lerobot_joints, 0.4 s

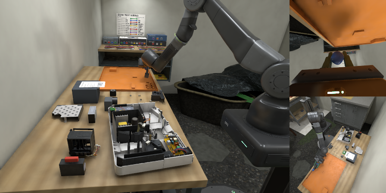R joints 47 62 79 -109 39 -42, 477 -619 80, 0 -88 -48, 100 -1 1, 33. Torso joints 490. Camera 566 523 379, -7 -91 -41, -100 6 5
{"j1.pos": 47.4, "j2.pos": 62.5, "j3.pos": 78.9, "j4.pos": -109.0, "j5.pos": 39.1, "j6.pos": -41.8, "grip.pos": 30, "t1.pos": 489.6}

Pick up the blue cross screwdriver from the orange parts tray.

{"j1.pos": 41.5, "j2.pos": 53.5, "j3.pos": 84.5, "j4.pos": -89.2, "j5.pos": 40.1, "j6.pos": -47.5, "grip.pos": 21, "t1.pos": 489.6}
